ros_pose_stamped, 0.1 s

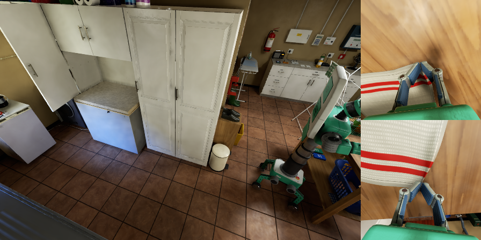R 663 -85 912, -3 0 -100, 100 -7 -3, 3. L 695 332 912, -3 0 -100, 100 -7 -3, 3. Base. Camera -474 -1670 2028, -45 63 -63, 80 60 2
right_pose: {position: {x: 0.6631, y: -0.0847, z: 0.9121}, orientation: {x: -0.732, y: -0.681, z: 0.011, w: 0.012}}
right_gripper: {position: 0.0029}
left_pose: {position: {x: 0.6946, y: 0.3321, z: 0.9123}, orientation: {x: -0.732, y: -0.681, z: 0.010, w: 0.010}}
left_gripper: {position: 0.0034}
base: {forward: 0.0000, left: 0.0000, turn_left: 0.000}

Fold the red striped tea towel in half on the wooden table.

right_pose: {position: {x: 0.6482, y: -0.0836, z: 0.9373}, orientation: {x: -0.731, y: -0.682, z: 0.003, w: 0.004}}
right_gripper: {position: 0.0005}
left_pose: {position: {x: 0.6790, y: 0.3336, z: 0.9380}, orientation: {x: -0.732, y: -0.681, z: -0.003, w: 0.003}}
left_gripper: {position: 0.0008}
base: {forward: 0.0002, left: -0.0001, turn_left: 0.000}
